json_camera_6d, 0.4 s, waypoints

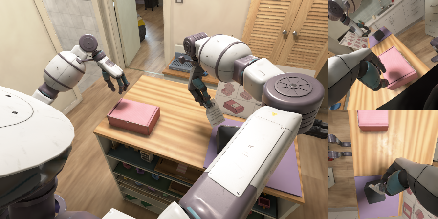R 190 -31 842, 49 86 -14, -28 31 91, 0, tips 22 50 153, 30 67 154, 6 66 154. L -247 -106 998, 3 72 69, -94 -22 27, 24, tips 22 -36 154, 30 -80 155, 6 -81 155. Base. Camera 1649, -3 -73 -68
{"right": {"position": [0.190, -0.031, 0.842], "rotation": [-0.823, 0.410, -0.392, -0.278, 0.310, 0.909], "gripper": 0.000, "thumb": [0.022, 0.050, 0.153], "index": [0.030, 0.067, 0.154], "middle": [0.006, 0.066, 0.154]}, "left": {"position": [-0.247, -0.106, 0.998], "rotation": [-0.347, 0.652, -0.674, -0.937, -0.222, 0.268], "gripper": 0.024, "thumb": [0.022, -0.036, 0.154], "index": [0.030, -0.080, 0.155], "middle": [0.006, -0.081, 0.155]}, "base": [0.000, 0.000, 0.000]}

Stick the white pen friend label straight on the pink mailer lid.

{"right": {"position": [0.111, -0.035, 0.853], "rotation": [-0.472, 0.622, -0.624, -0.411, 0.472, 0.780], "gripper": 0.000, "thumb": [0.023, 0.060, 0.149], "index": [0.030, 0.062, 0.152], "middle": [0.007, 0.061, 0.152]}, "left": {"position": [-0.247, -0.105, 0.999], "rotation": [-0.347, 0.652, -0.674, -0.937, -0.222, 0.269], "gripper": 0.025, "thumb": [0.022, -0.035, 0.154], "index": [0.030, -0.081, 0.155], "middle": [0.006, -0.081, 0.155]}, "base": [0.000, 0.000, 0.000]}
